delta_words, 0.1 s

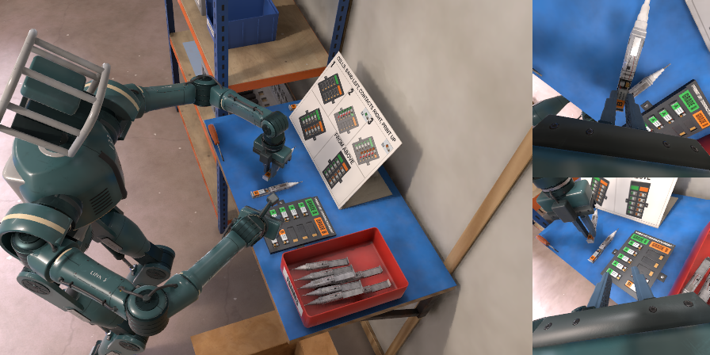R 84 1245 840, 33 66 68, 90 0 -44, 36. L 89 1311 1055, 0 100 -1, 82 0 -58, 16. Base. Camera 1378, 5 79 62, 100 -6 0

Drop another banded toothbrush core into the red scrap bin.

R right 0 L right 1 up 2 near 3 cw 10 close 15 B500500500
